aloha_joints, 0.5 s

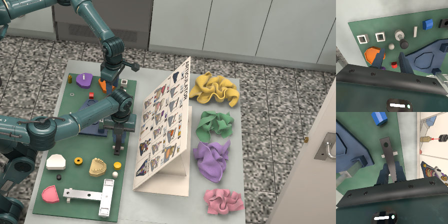R joints 87 6 -97 54 -88 82 -42, 575 -35 29, 0 0 -100, 100 -1 0, 19. L joints 100 33 -107 85 -80 79 30, 523 170 74, 0 0 -100, -34 -94 0, 40. Torso joints 380. Base. Camera 672 -1226 1543, 4 66 -75, 99 6 10
[1.745, 0.578, -1.871, 1.485, -1.404, 1.382, 0.522, 0.36, 1.518, 0.107, -1.690, 0.938, -1.538, 1.439, -0.733, 0.17, 0.380, 0.000, 0.000, 0.000]

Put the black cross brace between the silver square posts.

[1.745, 0.578, -1.871, 1.484, -1.404, 1.382, 0.522, 0.36, 1.629, 0.126, -1.639, 0.982, -1.488, 1.551, -0.763, 0.00, 0.380, 0.000, 0.000, 0.000]
